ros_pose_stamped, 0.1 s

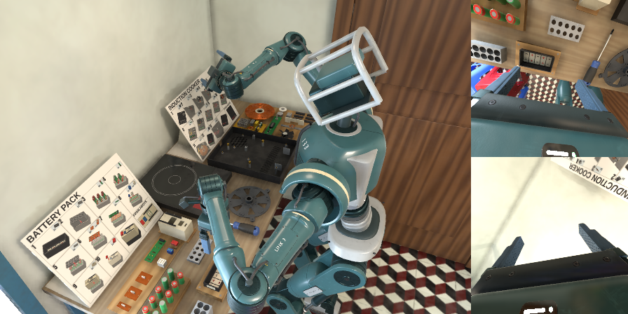R 554 -182 1266, 73 -68 -7, 38 49 -78, 110. L 313 312 972, 0 -1 -100, 1 -100 1, 110. Base. Camera -62 909 1856, 34 -69 -64, -91 -41 -4
right_pose: {position: {x: 0.5543, y: -0.1818, z: 1.2658}, orientation: {x: -0.056, y: 0.729, z: -0.500, w: 0.463}}
right_gripper: {position: 0.1100}
left_pose: {position: {x: 0.3128, y: 0.3121, z: 0.9716}, orientation: {x: 1.000, y: 0.004, z: 0.000, w: 0.003}}
left_gripper: {position: 0.1100}
base: {forward: 0.0000, left: 0.0000, turn_left: 0.000}

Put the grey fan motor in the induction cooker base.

right_pose: {position: {x: 0.5527, y: -0.1922, z: 1.2584}, orientation: {x: -0.030, y: 0.730, z: -0.498, w: 0.468}}
left_pose: {position: {x: 0.3127, y: 0.3121, z: 0.9713}, orientation: {x: 1.000, y: 0.004, z: 0.000, w: 0.003}}
